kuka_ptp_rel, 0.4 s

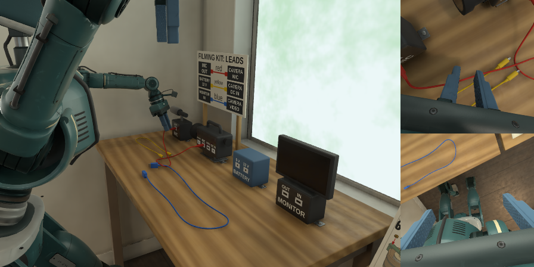R joints 148 32 -96 88 -40 115 -115, 322 -144 498, 0 0 -100, 0 -100 0, 110. L joints 84 87 -92 81 104 -66 -39, 442 554 98, 30 -17 -94, -50 -87 0, 23. Torso joints 340. Base. Camera 204 -775 501, 27 91 -31, 96 -28 0

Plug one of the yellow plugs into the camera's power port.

L: PTP_REL {A1 -2.01, A2 -1.21, A3 0.12, A4 3.10, A5 2.44, A6 -1.55, A7 -13.02}
